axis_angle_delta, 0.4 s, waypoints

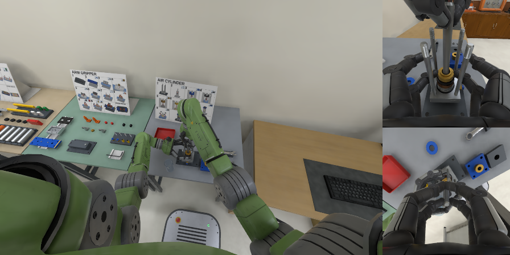R 473 72 183, 0 0 -100, -56 -83 0, 0, tips 19 -6 143, 18 4 142, -18 11 145, -18 -10 145. L 458 82 99, 0 -97 -26, -100 0 0, 74, tips 18 45 147, 18 -45 147, -18 -22 147, -18 22 147. Base. Camera 106 12 828, 58 8 -81, 14 -99 0

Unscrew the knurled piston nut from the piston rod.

right position: -1.1 -0.8 0.1; rotation: 0.00 0.00 -1.00 45.1; thumb: 0.0 2.0 -1.2; index: 0.0 -2.8 -1.9; middle: 0.0 -3.7 -2.5; ring: 0.0 3.8 -2.6
left position: 0.0 0.0 0.0; gripper: 7.4; thumb: 0.0 0.0 0.0; index: 0.0 0.0 0.0; middle: 0.0 0.9 -0.3; ring: 0.0 -1.1 -0.3
base: 0.0 0.0 0.0
